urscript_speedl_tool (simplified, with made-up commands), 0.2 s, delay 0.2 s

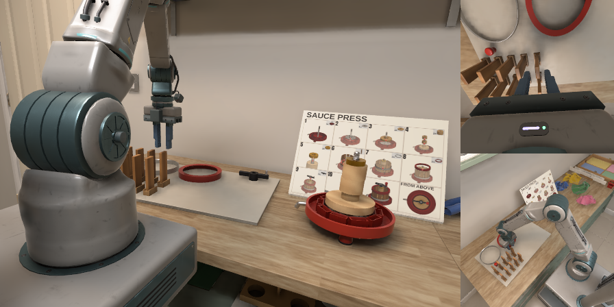R -207 195 858, 0 100 0, 94 0 -34, 30. Base. Camera 344, 1 24 97, 100 -4 0

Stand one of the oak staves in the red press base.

speedl(in_tool([-0.009, 0.002, 0.064, 0.00, 0.00, 0.00]), a=5)
rq_move(187)
set_base([0.000, 0.000, 0.00])
